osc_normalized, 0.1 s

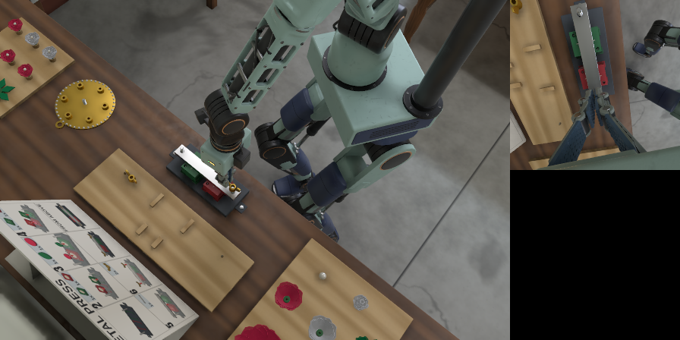R 375 143 853, 0 0 -100, -79 -61 0, 3. Base. Camera 517 616 1909, -18 -40 -90, -96 29 6

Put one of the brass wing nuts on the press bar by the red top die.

[0.000, 0.000, -0.011, 0.000, 0.000, 0.000, 1.00, 0.000, 0.000, 0.000]
